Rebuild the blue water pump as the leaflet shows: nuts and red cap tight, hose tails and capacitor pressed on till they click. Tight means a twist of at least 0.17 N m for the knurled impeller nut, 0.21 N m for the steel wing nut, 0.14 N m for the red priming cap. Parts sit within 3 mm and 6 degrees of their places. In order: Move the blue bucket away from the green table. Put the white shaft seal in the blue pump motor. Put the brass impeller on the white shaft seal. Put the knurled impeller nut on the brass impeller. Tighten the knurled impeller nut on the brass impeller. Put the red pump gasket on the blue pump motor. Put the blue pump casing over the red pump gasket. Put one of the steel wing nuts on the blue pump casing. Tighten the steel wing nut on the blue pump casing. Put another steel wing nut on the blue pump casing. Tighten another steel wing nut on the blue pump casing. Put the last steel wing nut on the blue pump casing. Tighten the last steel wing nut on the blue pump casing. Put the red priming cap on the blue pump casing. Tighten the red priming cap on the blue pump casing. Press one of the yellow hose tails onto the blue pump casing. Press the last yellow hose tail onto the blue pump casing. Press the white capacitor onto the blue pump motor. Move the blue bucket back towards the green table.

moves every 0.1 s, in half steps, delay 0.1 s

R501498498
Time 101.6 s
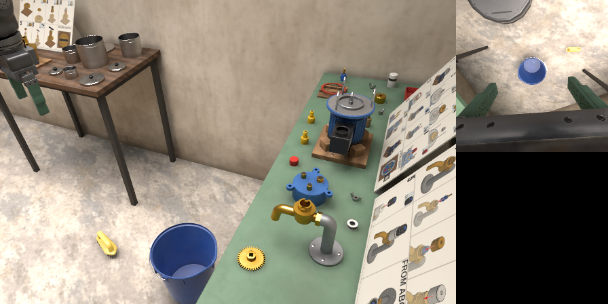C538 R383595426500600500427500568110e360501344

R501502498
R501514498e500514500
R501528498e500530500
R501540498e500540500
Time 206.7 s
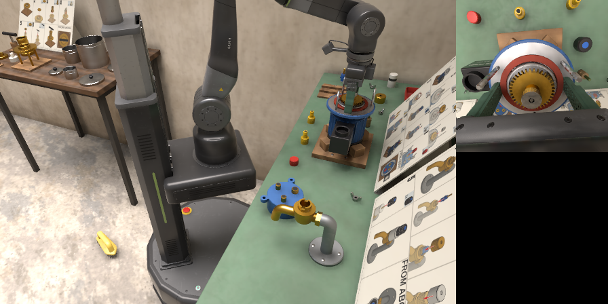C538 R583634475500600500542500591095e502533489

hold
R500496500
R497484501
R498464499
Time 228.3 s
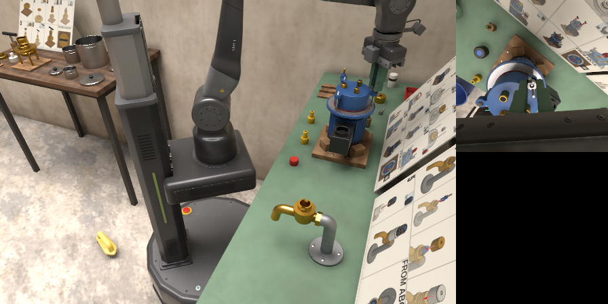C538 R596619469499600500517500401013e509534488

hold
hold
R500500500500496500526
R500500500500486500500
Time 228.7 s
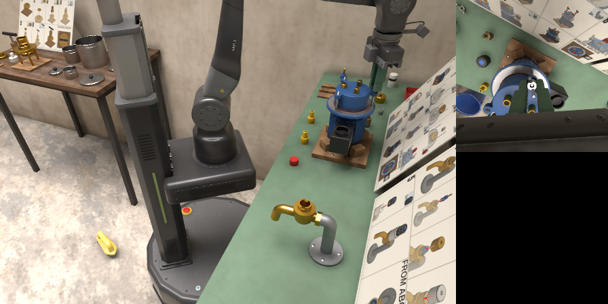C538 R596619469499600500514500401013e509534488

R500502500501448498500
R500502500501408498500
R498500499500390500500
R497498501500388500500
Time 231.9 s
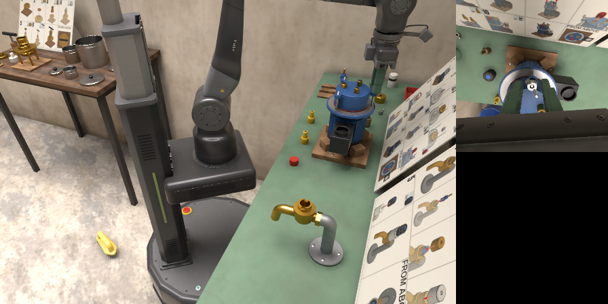C538 R596619469499600500481500402015e509534488

hold
R500500500500508500500
R500500500500546500500
R498500499500590500500
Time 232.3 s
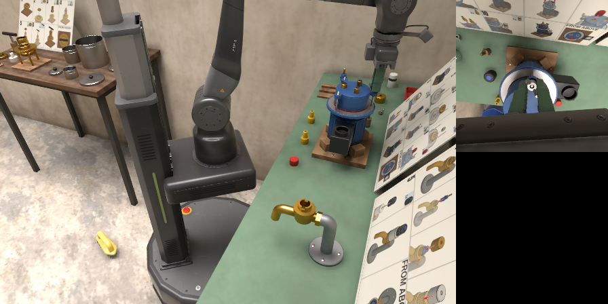C538 R596619469499600500467500405014e510534488

R498500499498610499500
R498500499498614499500
R498500499500614500500
R498500499500614500500
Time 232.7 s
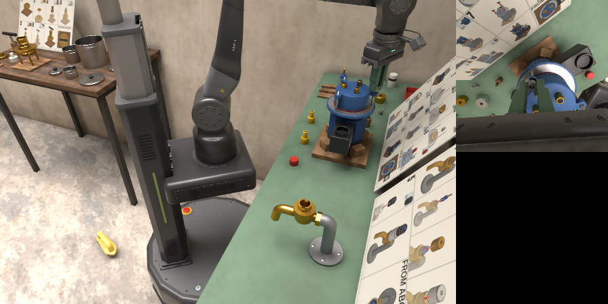C538 R596619469500600500408500461014e509534488

R500500500498614499500
R500498500498614499500
R500498500500614500500
R500498500500614500500
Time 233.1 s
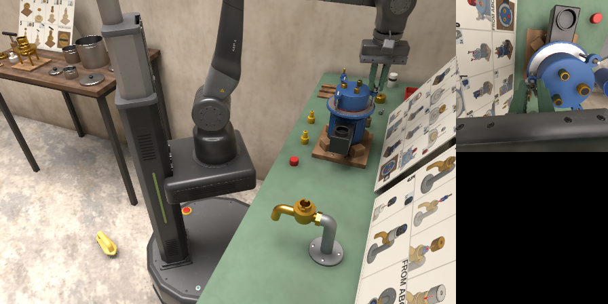C538 R596619469500600500410500544014e509534488

R500498500498614499500
R499498502500614500500
R500498500500614500500
R500498500500614500500
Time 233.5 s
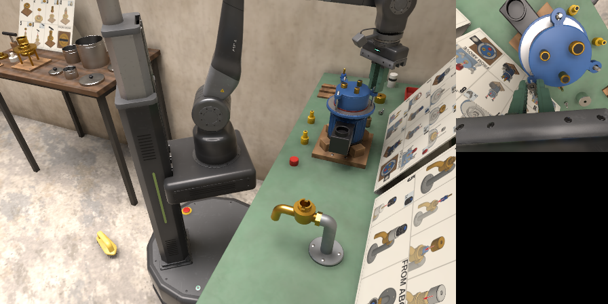C538 R596620469500600500474500597014e509534488

R500498500500614500500
R500498500498614499500
R500500500498614499500
R500500500500614500500
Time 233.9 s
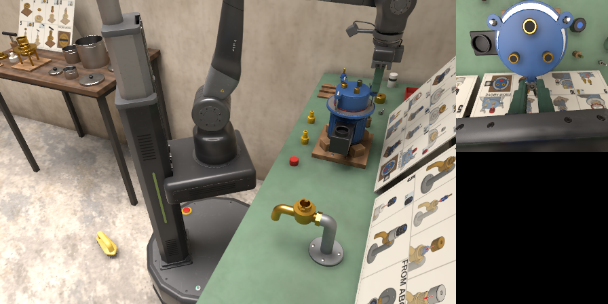C538 R596620469500600500556500583014e509534488

R500500500500614500500
R500500500498612499500
R500498500498612499500
R500498500500614500500
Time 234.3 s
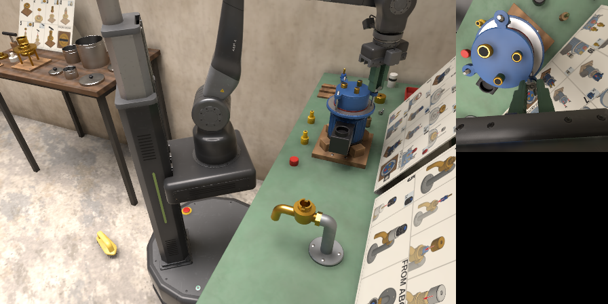C538 R596620469500600500599500514014e509534488

R500498500500614500500
R500498500498614499500
R500498500498614499500
R500498500500614500500
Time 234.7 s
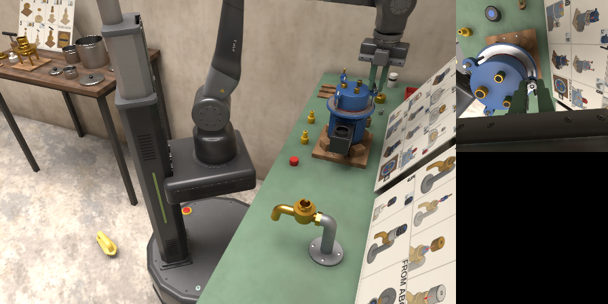C538 R596620469500600500575500434014e509534488

R500498500500614500500
R501498498498606499500
R501498498498566499500
R501498498500524500500
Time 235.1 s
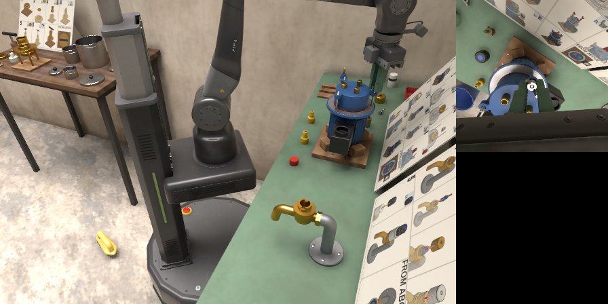C538 R596620469499600500515500401014e510534488

hold
hold
R498500499500500500500
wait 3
R498498499500500500500
hold
hold
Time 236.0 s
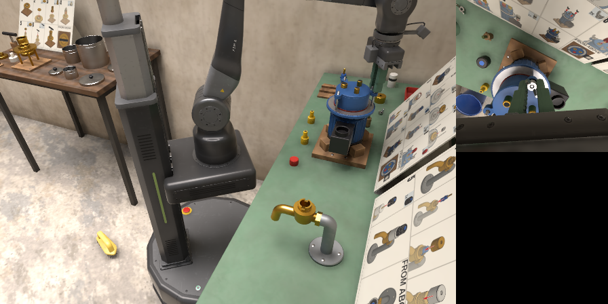C538 R596620469499600500512500401014e510534488

hold
R498498499500500500525
R498498499500496500500
R498498499499484497500
R498498499499446497500
R498498499500408500500
R498500499499390502500
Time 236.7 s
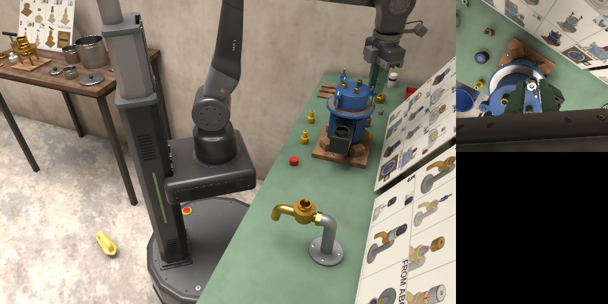C538 R596620469500600500539500408039e509534488

R497500501500388500500
R497500501500388500500
R497498501500386500500
R499498502500386500500
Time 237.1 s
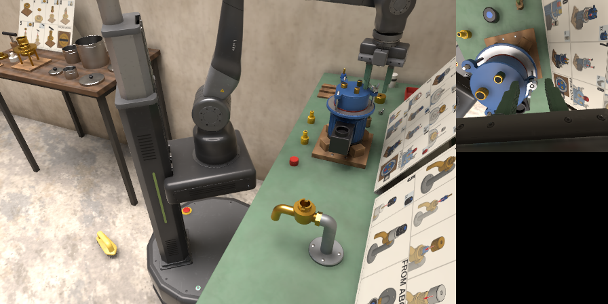C538 R596620469500600500595500468039e509534488

R500498500500388500500
R498498499500388500500
R498500499500386500500
R497500501500386500500
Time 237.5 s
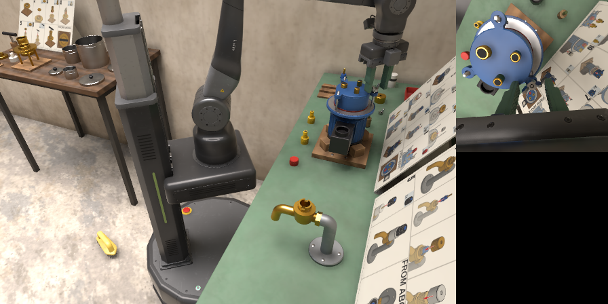C538 R596620469500600500587500550039e509534488

R499498502499388502500
R499498502499388502500
R498500499500386500500
R498500499500386500500
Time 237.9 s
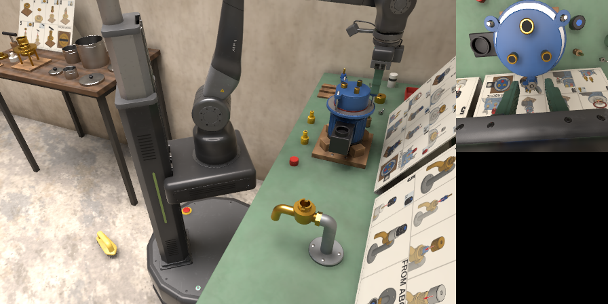C538 R596620469500600500520500598039e509534488

R497498501500388500500
R499498502500388500500
R498498499500388500500
R498500499500386500500
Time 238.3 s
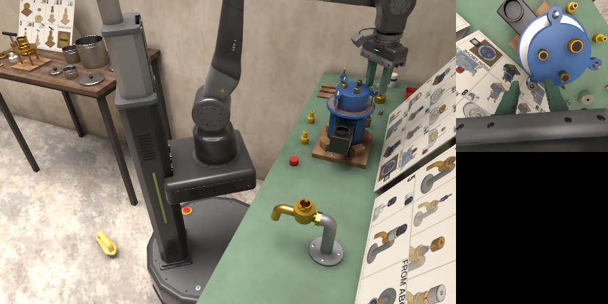C538 R596620469500600500440500580039e509534488

R497500501500386500500
R497498501500388500500
R498498499500388500500
R498498499500386500500
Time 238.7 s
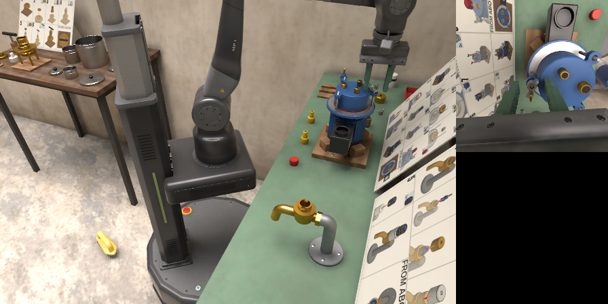C538 R596620469500600500400500508039e509534488

R498500499500386500500
R500500500500388500500
R500500500500388500500
R499498502500386500500
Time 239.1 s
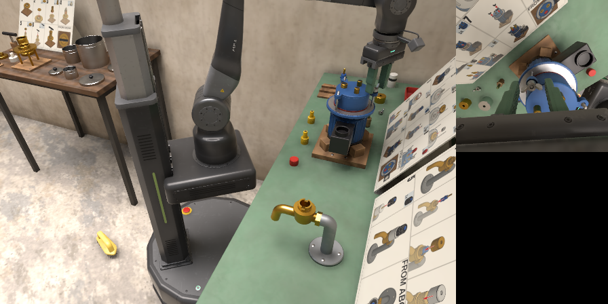C538 R596620469500600500428500431039e510534488

R497498501500394500467
R497498501500434500500
hold
hold
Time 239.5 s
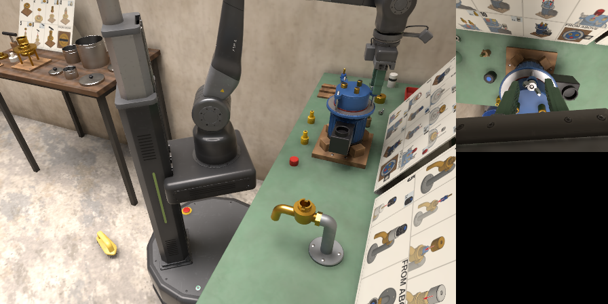C538 R596620469499600500481499402039e509534488

hold
hold
R498500499501508498500
R500500500501546498500
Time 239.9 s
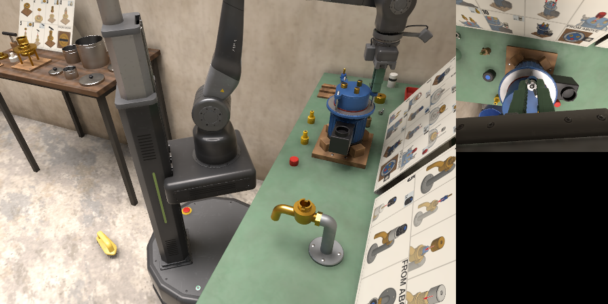C538 R596620469500600500480500402014e509534488

R500498500500590500500
R500498500500610500500
R500498500500614500500
R500498500500614500500
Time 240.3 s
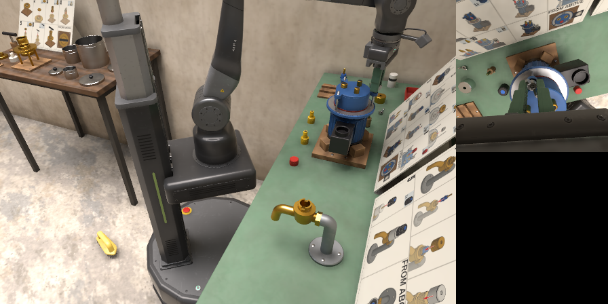C538 R596620469500600500425500434014e509534488

R500500500500614500500
R498500499500614500500
R500500500500614500500
R500500500500614500500
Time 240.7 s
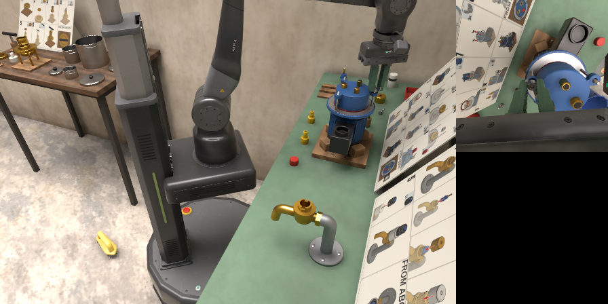C538 R596620469500600500401500513014e509534488

R500500500500614500500
R500498500500614500500
R500498500500614500500
R500498500500614500500
